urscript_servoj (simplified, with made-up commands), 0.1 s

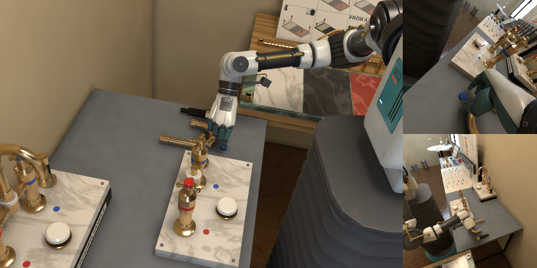R joints -14 49 103 83 -73 -77, 295 -352 40, 0 0 -100, 20 98 0, 18, tips 15 23 124, 15 70 125, 6 44 74, -10 40 66, -21 39 60. Torso joints 449. Base. Camera 454 585 938, -7 -73 -69, -100 1 8
servoj([-0.2483, 0.8561, 1.7912, 1.4525, -1.2709, -1.3372])
rq_move(207)
set_thumb([0.015, 0.023, 0.124])
set_index([0.015, 0.070, 0.125])
set_middle([0.006, 0.044, 0.074])
set_ring([-0.010, 0.040, 0.066])
set_little([-0.021, 0.039, 0.060])
set_torso([0.449])
set_base([0.000, 0.000, 0.0000])

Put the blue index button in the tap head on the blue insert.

servoj([-0.2412, 0.8443, 1.7830, 1.4436, -1.2783, -1.3420])
set_thumb([0.015, 0.024, 0.125])
set_base([0.000, 0.000, 0.0001])
